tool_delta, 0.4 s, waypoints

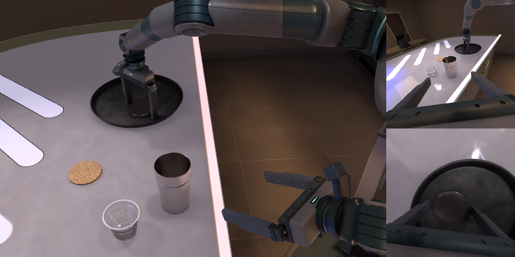R -209 772 1099, 0 100 0, -74 0 67, 128. L 103 575 499, -65 42 63, 69 0 72, 128. Camera 790, -2 62 78, 100 3 0

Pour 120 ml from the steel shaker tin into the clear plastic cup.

R503495458501502498501 L500500500
